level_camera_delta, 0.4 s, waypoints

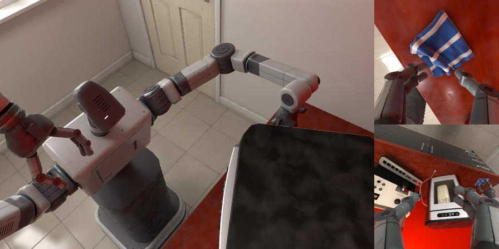R -301 506 300, 47 87 -18, 36 0 93, 69, tips 0 -44 146, 12 43 146, -12 43 147. L 290 893 622, 0 100 0, 40 0 -91, 53, tips 0 45 145, 12 -25 146, -12 -25 146. Camera 1868, -7 78 62, 100 9 0

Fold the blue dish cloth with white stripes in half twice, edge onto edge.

R500500499500500500501t500500500i500500500m500500500 L499500500500479500501t500500500i500500500m500499500
